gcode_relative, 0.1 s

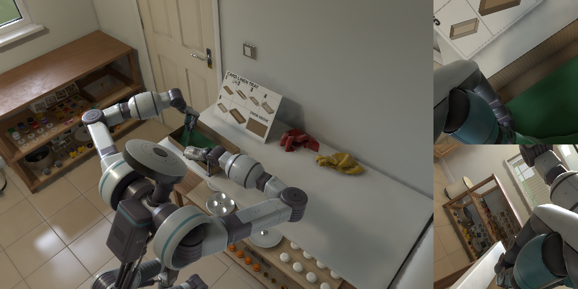R 520 288 873, 26 53 -81, -46 81 38, 0, tips 21 49 154, 30 60 154, 6 64 155. L 672 473 868, -29 2 -96, -96 4 29, 0, tips 21 -45 154, 30 -63 155, 6 -62 154. Base. Camera -260 -816 2293, 47 53 -71, 71 -70 -6

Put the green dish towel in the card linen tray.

T1 G91 G1 X3.2 Y-2.1 Z6.4 A-1.5 B2.6 C-0.6 S0.0
